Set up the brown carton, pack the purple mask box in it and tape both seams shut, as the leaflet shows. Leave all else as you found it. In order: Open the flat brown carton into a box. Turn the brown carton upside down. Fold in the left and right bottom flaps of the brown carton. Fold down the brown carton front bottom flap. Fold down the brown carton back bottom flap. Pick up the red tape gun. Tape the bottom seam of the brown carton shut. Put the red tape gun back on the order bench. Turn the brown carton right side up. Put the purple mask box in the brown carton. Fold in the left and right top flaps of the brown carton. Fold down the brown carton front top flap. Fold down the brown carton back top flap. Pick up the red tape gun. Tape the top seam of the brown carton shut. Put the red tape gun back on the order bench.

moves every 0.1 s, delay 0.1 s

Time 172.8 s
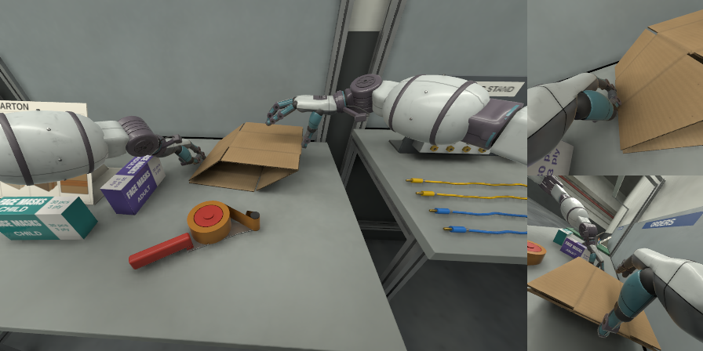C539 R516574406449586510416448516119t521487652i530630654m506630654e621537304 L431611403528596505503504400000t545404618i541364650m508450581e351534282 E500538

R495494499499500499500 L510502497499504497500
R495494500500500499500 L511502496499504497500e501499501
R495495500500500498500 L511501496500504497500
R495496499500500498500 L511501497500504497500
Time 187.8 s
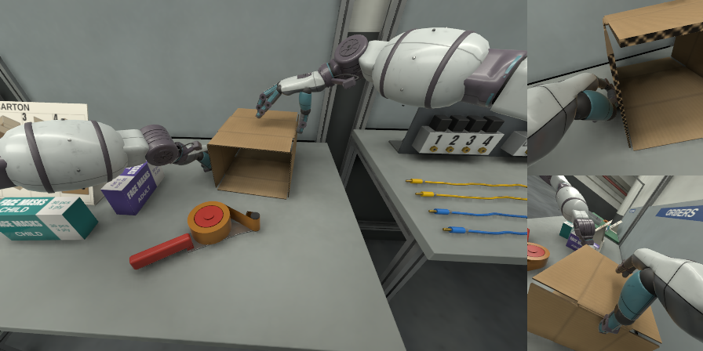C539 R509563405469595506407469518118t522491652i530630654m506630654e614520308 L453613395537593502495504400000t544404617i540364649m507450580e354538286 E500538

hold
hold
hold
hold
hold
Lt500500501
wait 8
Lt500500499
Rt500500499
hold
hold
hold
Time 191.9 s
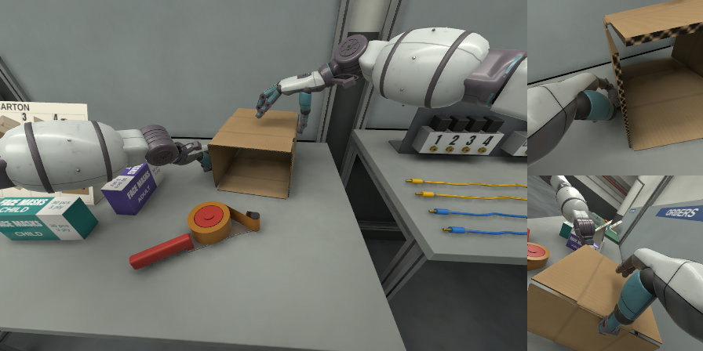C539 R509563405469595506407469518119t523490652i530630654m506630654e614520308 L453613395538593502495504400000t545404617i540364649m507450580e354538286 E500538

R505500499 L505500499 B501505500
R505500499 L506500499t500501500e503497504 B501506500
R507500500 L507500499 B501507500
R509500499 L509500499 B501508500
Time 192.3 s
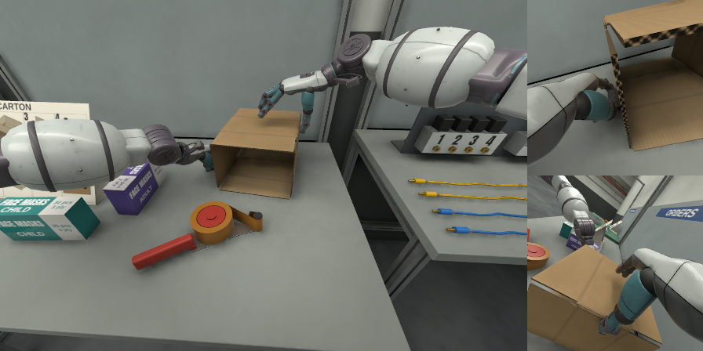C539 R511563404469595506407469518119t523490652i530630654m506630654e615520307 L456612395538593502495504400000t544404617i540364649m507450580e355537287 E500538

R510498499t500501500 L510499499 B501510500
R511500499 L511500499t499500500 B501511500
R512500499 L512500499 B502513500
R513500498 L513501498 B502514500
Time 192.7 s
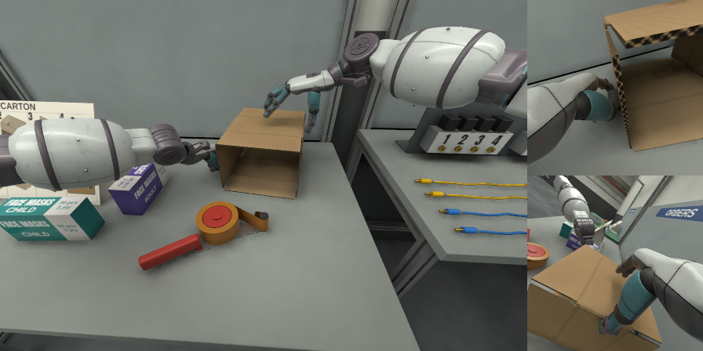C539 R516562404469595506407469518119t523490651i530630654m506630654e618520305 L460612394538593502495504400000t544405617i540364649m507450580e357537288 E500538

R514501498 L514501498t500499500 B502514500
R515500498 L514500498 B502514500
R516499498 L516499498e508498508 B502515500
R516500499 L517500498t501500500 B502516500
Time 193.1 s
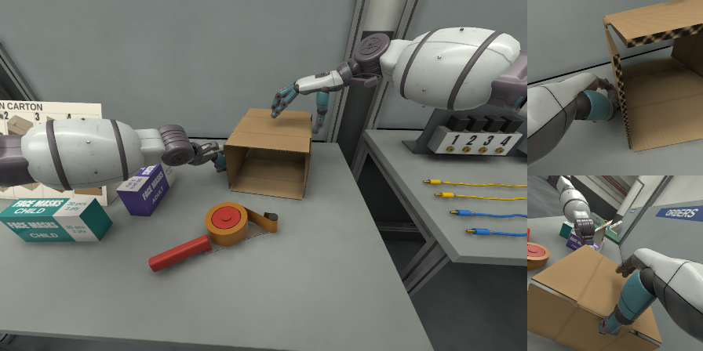C539 R522562403469595506407469518119t523490651i530630654m506630654e622521303 L466612393538593502495504400000t544404617i540364649m507450580e360538291 E500538

R516501498 L517500498 B502517500
R516500498 L516501498 B502517500
R516500498 L517500498 B502517500
R517500498 L518500498 B502517501
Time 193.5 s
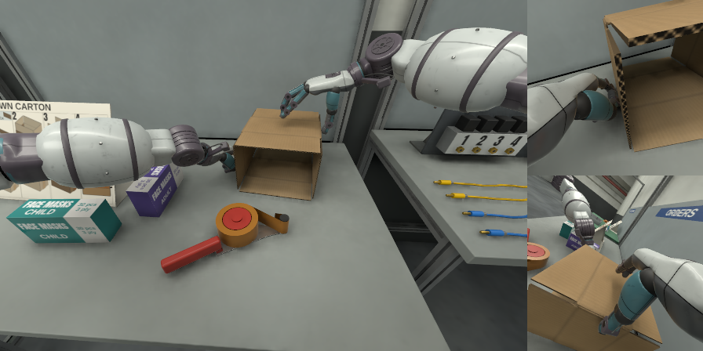C539 R529562402469595506407469518119t522490651i530630654m506630654e625521300 L473612393537593502495504400000t544404617i540364649m507450580e363538294 E500538

R517501498 L517500498t500500499e509499508 B502517500
R516500498 L516500498 B502517500
R516500498 L516500498 B502516500
R516500498 L516500498 B502516500
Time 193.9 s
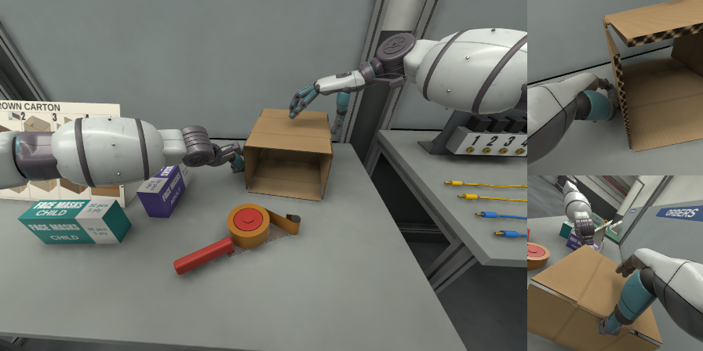C539 R535562401469595506407469518119t522490651i530630654m506630654e628522298 L479612392537593502495504400000t544404617i540364649m507450580e366538298 E500538

R515500498 L515500498 B502515500
R514500499 L514500498t500500501 B502514500
R513500499 L513500498 B501513500
R512500498 L513500499e508498506 B501512500
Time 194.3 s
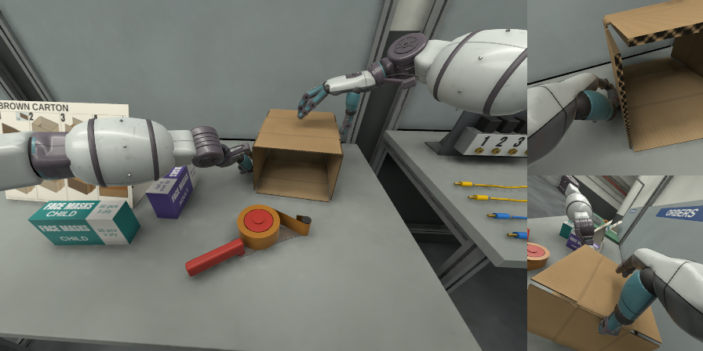C539 R542562401469595506407469518119t522490651i530630654m506630654e630522295 L486612391537593502495504400000t544404616i540364649m507450580e370539300 E500538

R511500498 L511500499 B501511500
R509500498 L510499499 B502510500
R508501499 L508500499 B501509500
R507500500 L507500499 B501507500
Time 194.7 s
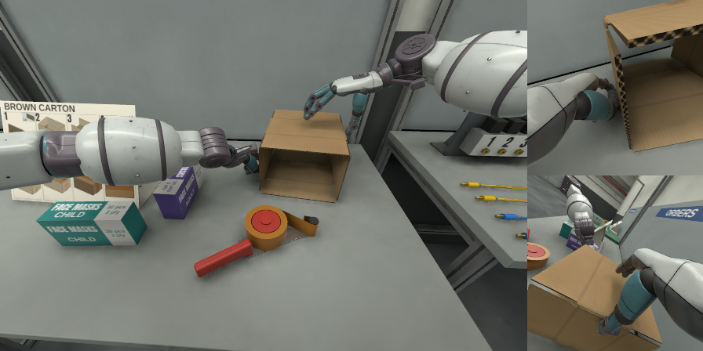C539 R547562400469595506407469518119t522490651i530630654m506630654e633523294 L491612391538593502495504400000t544404617i540364649m507450580e373540303 E500538

R506500500 L506500499 B501506501
R505500499 L505500499 B501504500
L503500500 B500503500
R501500500
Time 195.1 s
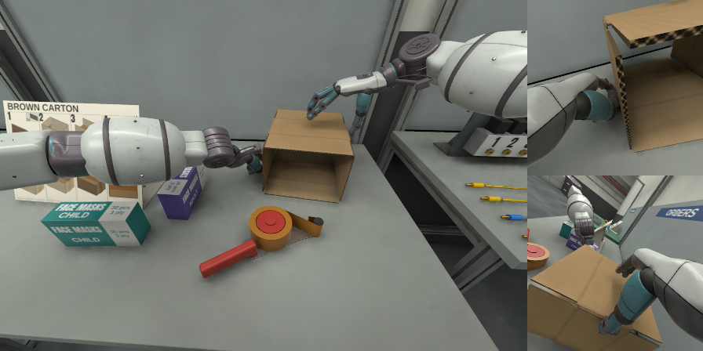C539 R549563400469595506407469518119t522490651i530630654m506630654e633523293 L493612390537593502495504400000t544404617i540364649m507450580e374540304 E500538

Lt500501500
hold
hold
hold
hold
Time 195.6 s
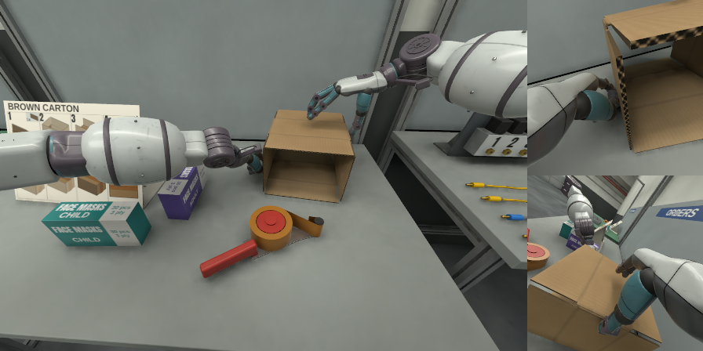C539 R549563400469595506407469518119t522490651i530630654m506630654e633523293 L493612390538593502495504400000t544405617i540364649m507450580e374540304 E500538

R500501500 L500501500
Re500498500 Le501498500
Re499495500 L500501500e502496499
Re499493500 Lt501500500e503494499
R500501500e499492500 L500501500e503493499
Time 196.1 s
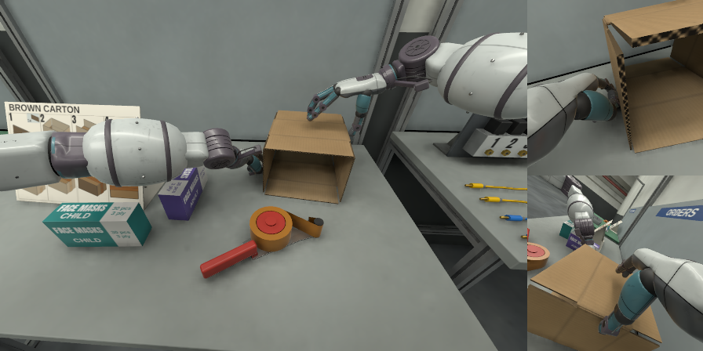C539 R549564400469595506407469518119t522490651i530630654m506630654e633523293 L493613391538593502495504400000t544405617i540364649m507450580e375540304 E500538

R500502500e498491499 Le503492499
Re498489499 Le504491499
Re498489499 Le504491499
Re498490500 Le504492499
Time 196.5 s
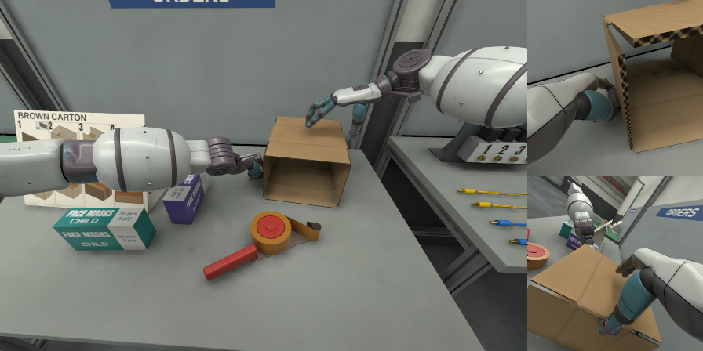C539 R549571402469595506407469518119t522490651i530630654m506630654e632527295 L493621393538593501495504400000t545404617i540364649m507450580e376544305 E500538

Re498491500 Lt500499500e504492498
Re498489500 Le504490498
Re498488500 L500500500e505489499
R500500500e498489500 Le504490499
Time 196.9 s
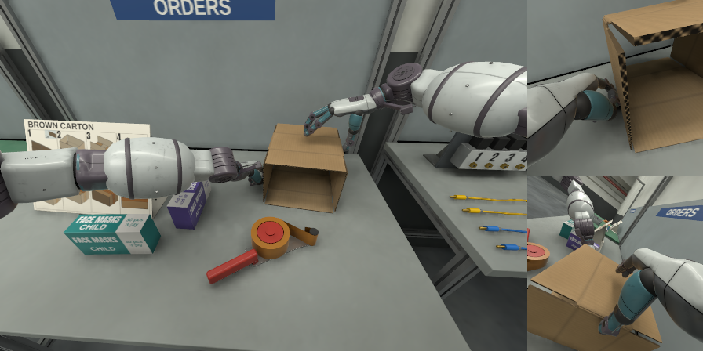C539 R549579404469595506407469518119t522490651i530630654m506630655e631530296 L493628394538593501495504400000t545404617i540364649m507450580e378548307 E500538

R500499500e498491500 L500500500t499500500e503493499
Re499493500 L500499500e503494499
Re499495499 Le502496499
R500498500 Lt500501500
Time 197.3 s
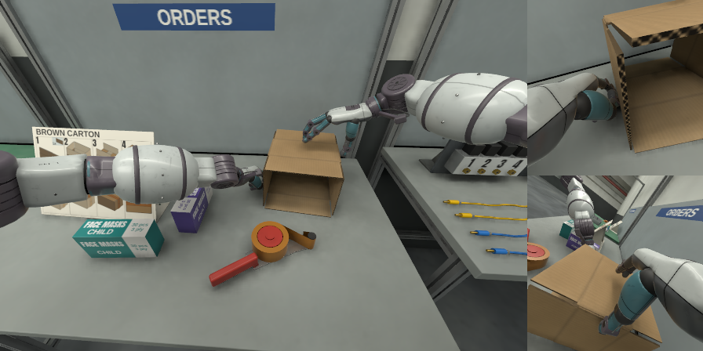C539 R549586405469595506407469518119t522490651i530630654m506630654e631533298 L493635396538593501495504400000t544403617i540364649m507450580e379551308 E500538

hold
R500500500
hold
hold
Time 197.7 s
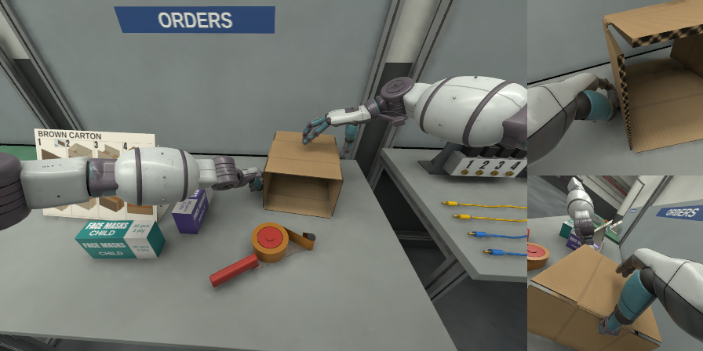C539 R549588406469595506407469518119t522490651i530630654m506630654e630534298 L493637396537593501495504400000t544404617i540364649m507450580e379553308 E500538

Lt501500501
hold
hold
hold
Lt501500499
hold
hold
hold
hold
hold
Lt499500500
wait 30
R499500498506500498500
R498500495511500496500
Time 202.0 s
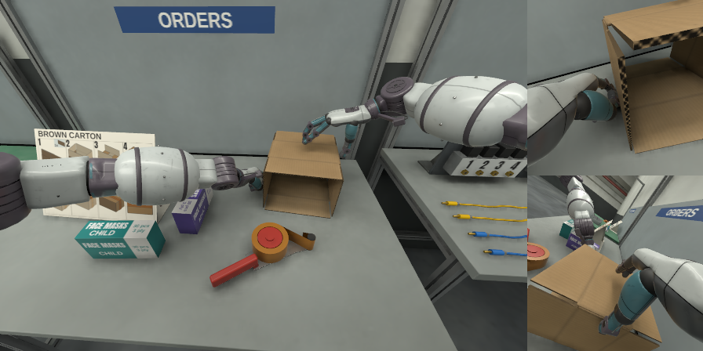C539 R549588406469595506407469518119t522490651i530630654m506630654e630534298 L493637397537593502495504400000t544404617i540364649m507450580e379553308 E500538

R498500494514500495500
R498501494514500495500
R498502495514501496500 Lt501500500
R499502496513501496500
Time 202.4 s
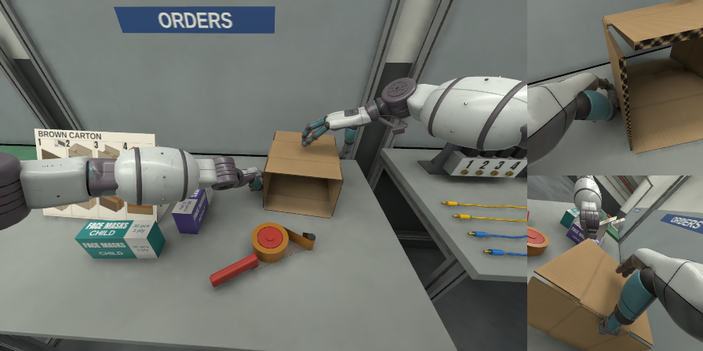C539 R549588405476594523405472513119t522490651i530630654m506630654e636533293 L493637397538593502495504400000t544404617i540364649m507450580e379553308 E500538

R498502496513501495500
R498503496513501495500t501501500
R498504496513501495500
R499503497514501494500
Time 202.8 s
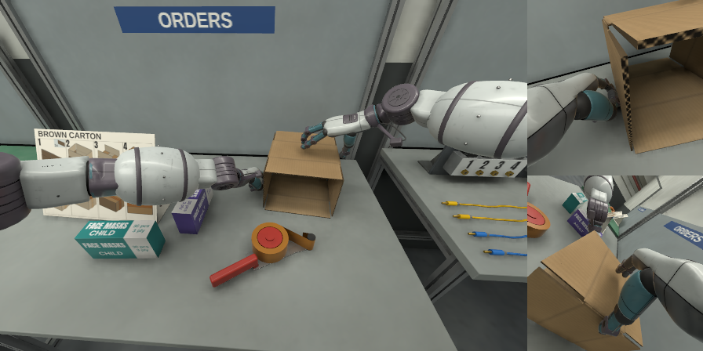C539 R548589404483589541403477510119t522490651i530630654m506630654e641531287 L493637397538593502495504400000t544404617i540364649m507450580e379553308 E500538

R498503497514501494500
R498503497512502495500
R498502498507502496500
R499502499503501497500
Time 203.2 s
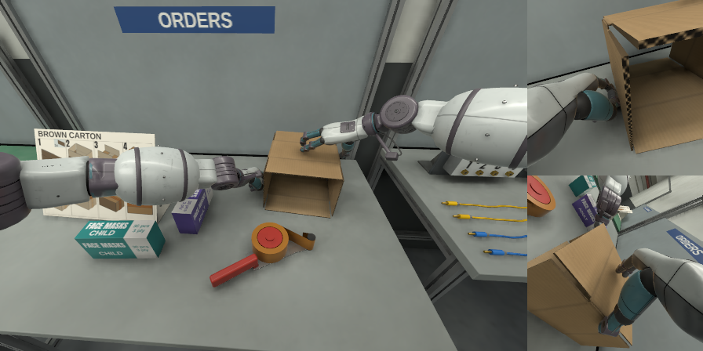C539 R548590403491581558402483508119t523490651i530630654m506630655e644529283 L493637396538593502495504400000t544404617i540364649m507450580e379553308 E500538

R499501501501501498500t500501500
hold
hold
hold
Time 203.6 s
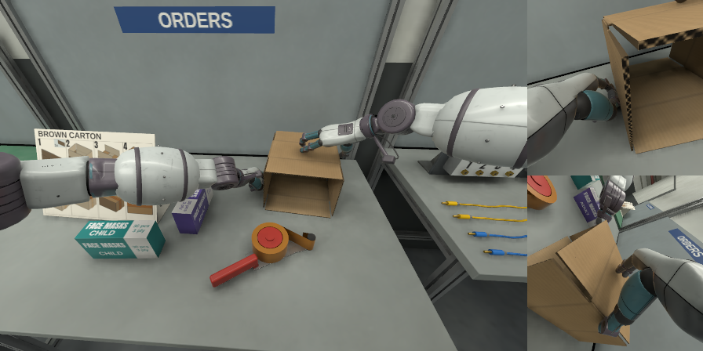C539 R548590404494579561401486509119t523490651i530630654m506630654e644526283 L493637396538593502495504400000t545404617i540364649m507450580e379553308 E500538

Rt499501501
R500500500499500499500
R500501500499501499500
R499501501500501498500 Lt500500501
R499501501500501498500
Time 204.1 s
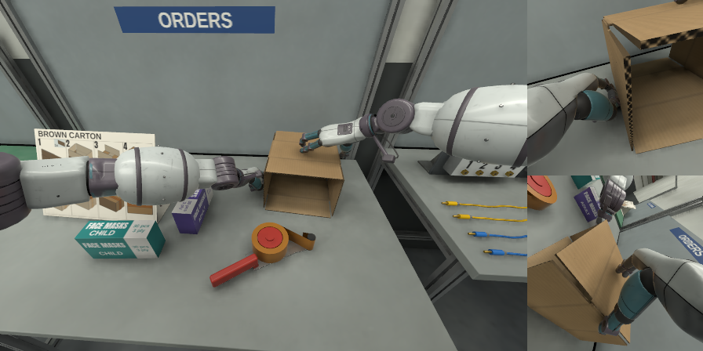C539 R548591403496580560401487510119t522490652i530630654m506630654e643525284 L493637397538593502495504400000t545404617i540364649m507450580e379553308 E500538

R499501501
R500501501499501498500t500501500
R500502501499502498500
R499502501500502498500t500499500 Lt499500500
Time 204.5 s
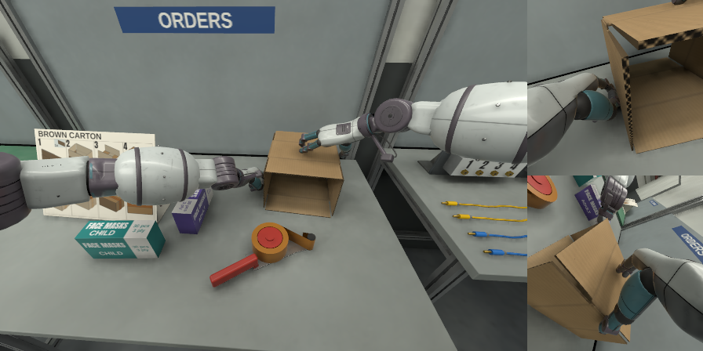C539 R548591404498580560401489511119t522491652i530631653m506630654e642523284 L493637397537593502495504400000t545404618i540364649m507450580e379553308 E500538

R499503501500501498500t500497500
R501500500500500499500t500496500i501498501 Lt500500499
hold
R501501501
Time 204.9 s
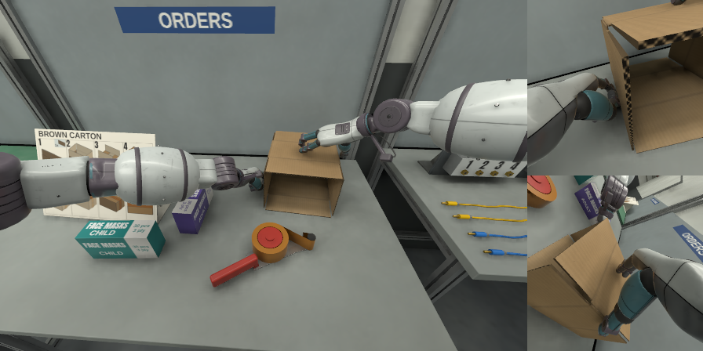C539 R548591404499580560401490512119t522487652i529630654m506630654e642522285 L493637397537593502495504400000t544404617i540364649m507450580e379553308 E500538

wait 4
Ri502501500
hold
hold
Ri501501500
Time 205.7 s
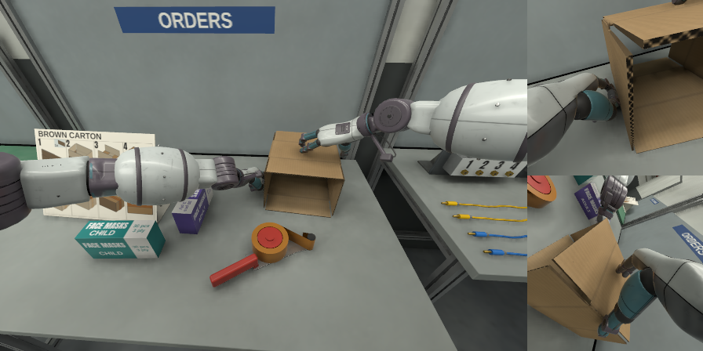C539 R548590404499580560401490512119t522487652i530629654m506630654e642522285 L493637397537593502495504400000t544404617i540364649m507450580e379553308 E500538

hold
hold
Ri501500500
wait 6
Ri501502499
hold
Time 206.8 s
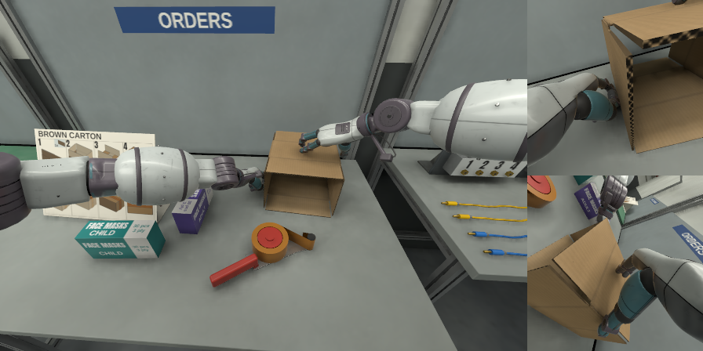C539 R548590404499580560401490512119t522487652i530629654m506630654e642522285 L493637397537593502495504400000t544404617i540364649m507450580e379553308 E500538

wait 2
Ri501505498
hold
Ri501506498 L499500500
R500503501 L495495499
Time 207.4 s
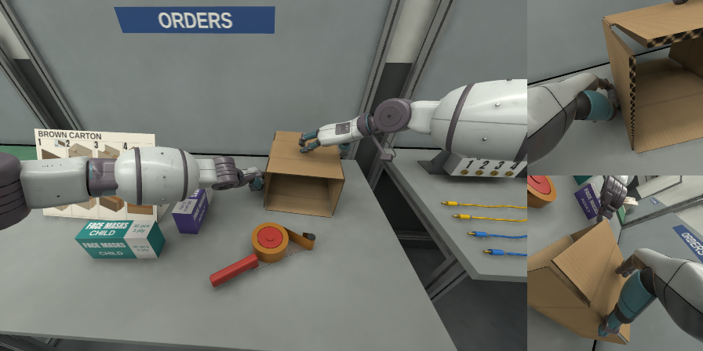C539 R548590404499580560401490512119t522487652i530627654m506630654e642522285 L493637397537593502495504400000t544404617i540364649m507450580e379553308 E500538

L489489498
Ri501503499 L486485498
R499502500 L484484498
R497502501i502500500 L484479497502503502500e486482492
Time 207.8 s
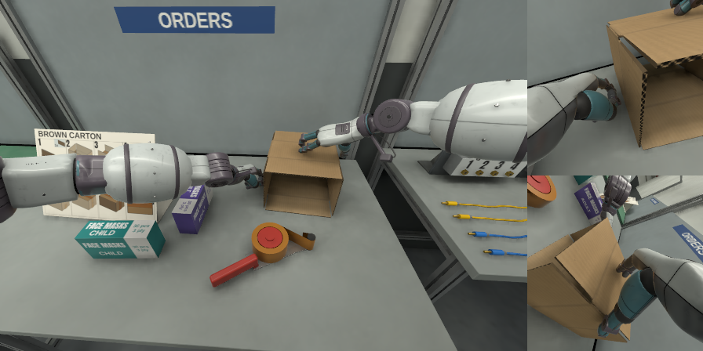C539 R548591404499580560401490512119t522487652i530633652m506630654e642522285 L489632396537593502495504400000t544404617i540364649m507450580e376551306 E500538

R495501501i502499500 L483474495504507504500
R493501501i502498501 L484471494505509504500
R491501502i502498501 L483471492505509504500
R488502503 L483470493505508505500e485475488
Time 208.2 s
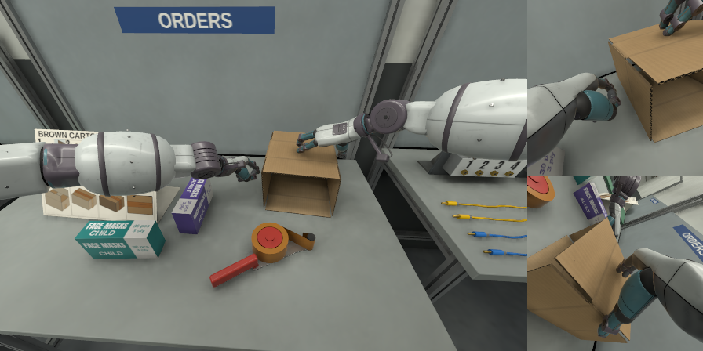C539 R545591404499580560401490512119t522486652i530632652m506630654e641521286 L482621393533594504485510402000t544404617i540364649m507450580e369543302 E500538

R487503503i501498501 L484471493505508505500
R487503503i501498501 L486471488507509503500
R487504503i501498501 L488472481509510502500
R486504503 L489471478511510501500e475491475
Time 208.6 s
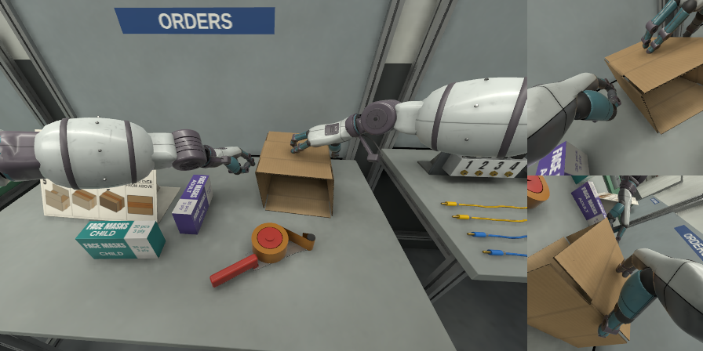C539 R541592405499580560401490512119t522486652i530631653m506630654e638519289 L476611390528596509474516405000t544404617i540364649m507450580e361535296 E500538

R487505503i501498501 L489472477511510501500
R488506504 L489472477511510501500
R488505504i501497501 L490470477511511500500
R487506503 L490472477510511500500
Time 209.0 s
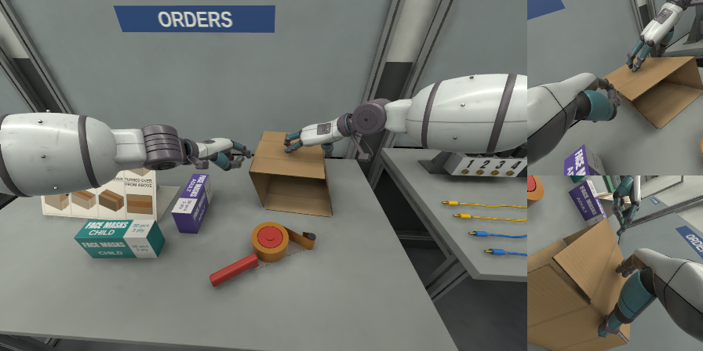C539 R534592406499580560401490512119t522487652i531630653m506630654e634517292 L470595379529593523459533415000t544404617i540364649m507450580e351531284 E500538

R488507503 L490474478510510500500e481490472
R488508504i500499500 L493483486506506500500
R489508504 L498494495502503500500
R490509504i500502499
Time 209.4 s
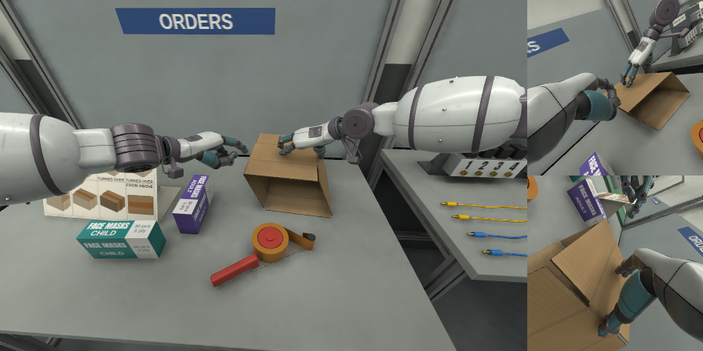C539 R529595407499580560401490512119t522487652i530627654m506630654e630517297 L467587373531590530449543425000t544404617i540364649m507450580e344530274 E500538

R492508505
R496506503i500503499
Ri501504498
hold
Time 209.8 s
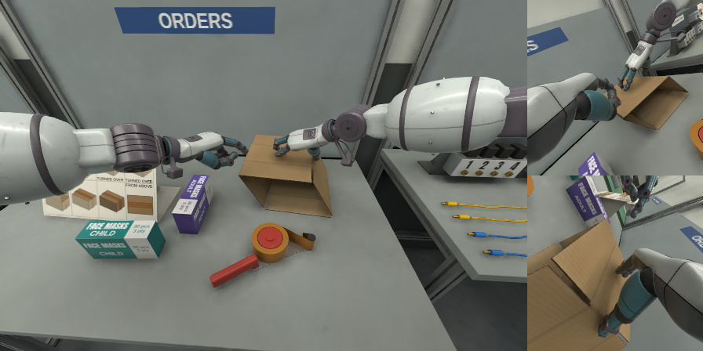C539 R526597408499580560401490512119t522487652i529627654m506630654e627516299 L467588372531590530449542425000t544404617i540364649m507450580e343529273 E500538

Ri501504498 L500500500
hold
R500501501i502504498
hold
Ri502505498
hold
Ri502506497
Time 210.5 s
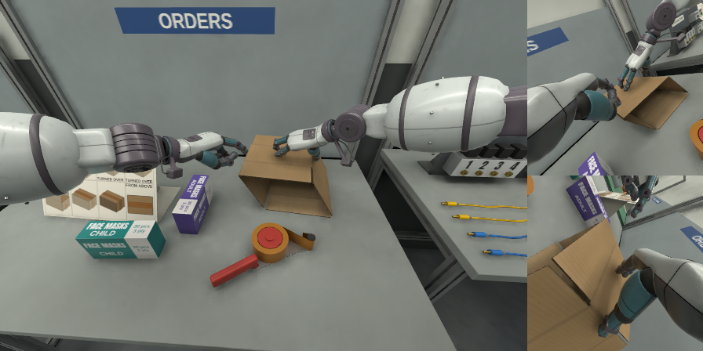C539 R526597408499580560401490512119t522487652i530629654m506630654e626515299 L467588372531590530449542425000t544404617i540364649m507450580e343529273 E500538

Ri502506497
Ri502507497
hold
Ri501507497
hold
hold
Ri501506497
hold
Ri500506497
Ri500506497
Ri500506497
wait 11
R495503501
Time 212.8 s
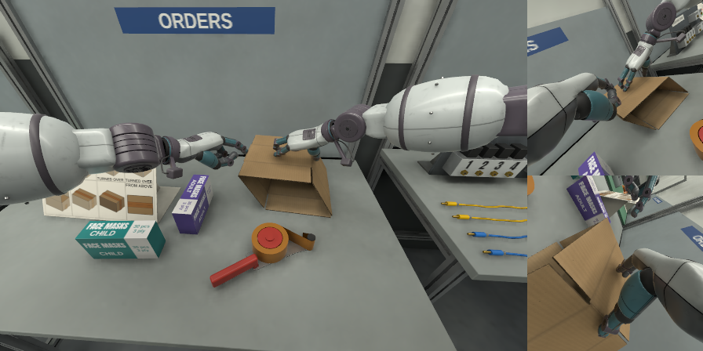C539 R526597408500580560401490512119t522486652i530632652m506630654e626515299 L467588372531590530449542425000t544404617i540364649m507450580e343529273 E500538

R491506503
R489508503
R489509503
R489509502e490501508
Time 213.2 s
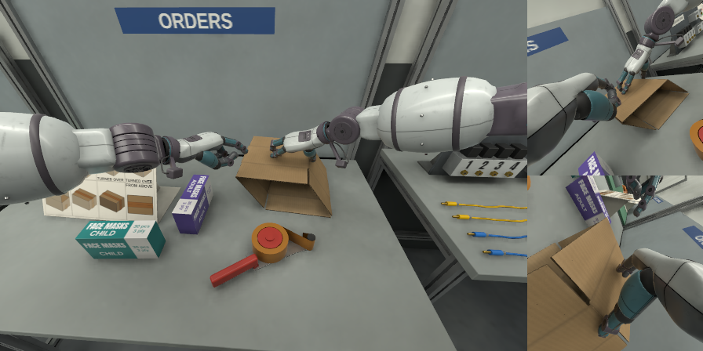C539 R522600409500580560401490512119t522486652i530633652m506630654e624514301 L467588372531590530449542425000t544404617i540364649m507450580e343529273 E500538

R490509502e492504507
R490509502e493507507
R490509503i501504498e494510507
R491510503i501504498e495511506
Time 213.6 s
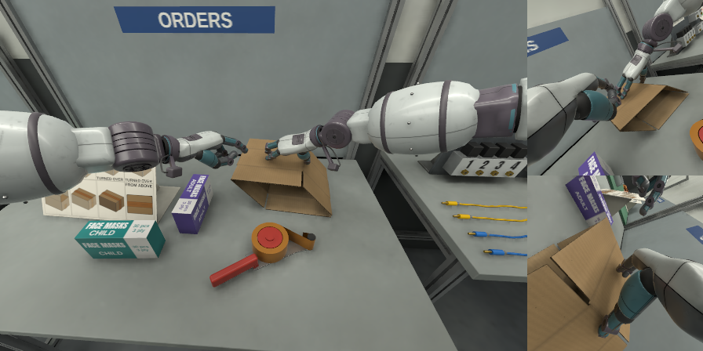C539 R518602409500580560401490512119t522486652i530633652m506630654e620515304 L467587372531590530449542425000t544404617i540364649m507450580e343529273 E500538

R491511502e495511506
R491515502i502504498e495513506
R491518503i503504498e495514507
R493521502i504504498
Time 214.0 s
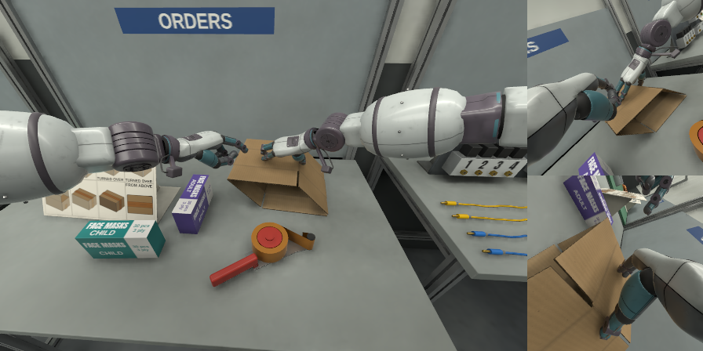C539 R514604411499580560401489512119t517484650i526633652m506630654e618519307 L467586372531590530449543425000t544404617i540364649m507450580e343528274 E500538

R493522503t507504501i505503498
R493526504t509506502i506504498
R492529505t511508503
R494529504t513509504i509502499
